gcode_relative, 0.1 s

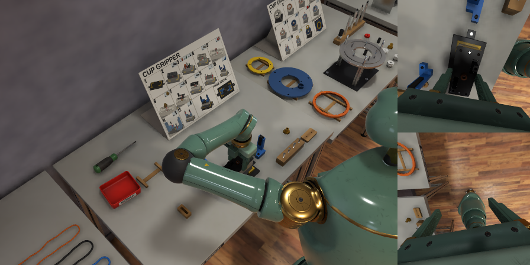R 330 -360 233, 0 0 -100, -77 -64 0, 110. L 398 264 95, 0 0 -100, -86 -50 0, 53. Base. Camera -325 598 1184, 62 -17 -76, -26 -97 0

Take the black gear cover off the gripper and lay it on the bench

T2 G91 G1 X0.2 Y0.0 Z1.8 A0.0 B0.0 C0.0 S42.9
